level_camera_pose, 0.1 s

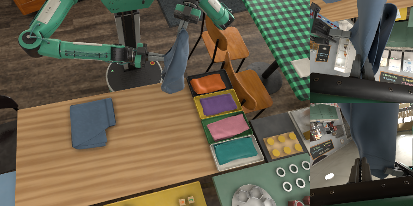R 59 817 602, 100 0 -10, 10 0 100, 3. L 138 736 668, -31 50 -81, 93 0 -36, 5. Base. Camera 1293, 3 91 41, 100 -3 0
R515704401600500490510500600003 L534684417469550419593500464005 B500500500

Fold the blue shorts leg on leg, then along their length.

R514701401600503491509500600001 L534681417469550419593500465000
